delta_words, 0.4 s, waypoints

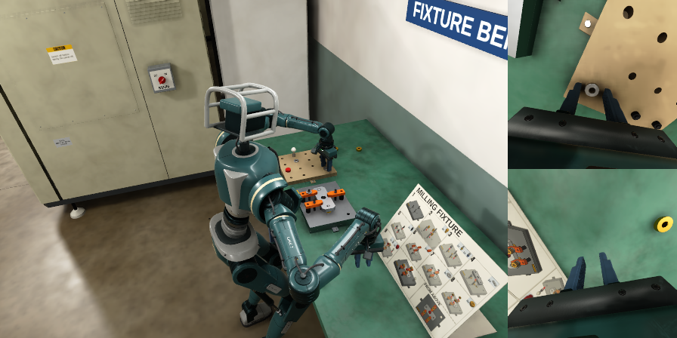R 272 1019 829, -1 100 0, -100 -1 -5, 27. L 250 1048 1465, 0 100 0, -43 0 90, 40. Base. Camera 1085, -6 57 82, 99 11 0

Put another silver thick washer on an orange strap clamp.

R up 1 tipaway 0 L down 2 tipaway 0 close 40 B500500500
